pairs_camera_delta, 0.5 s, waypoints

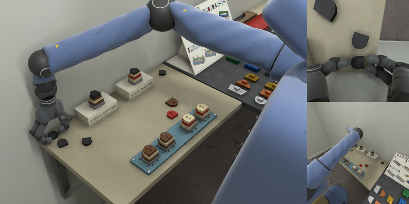R -390 132 1357, -6 75 65, -69 44 -58, 39, tips 0 -31 158, 15 30 160, -15 30 160. Base. Camera 967, 1 -78 -63

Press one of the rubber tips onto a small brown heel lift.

position x=+0 y=-2 z=-3 rotation rx=-0.1 ry=-3.1 rz=-2.6 grip=+2 thumb thumb_x=+0 thumb_y=-1 thumb_z=+0 index index_x=+0 index_y=+1 index_z=+0 middle middle_x=+0 middle_y=+1 middle_z=+0 | base forward=+0 left=+0 turn_left=+0.0
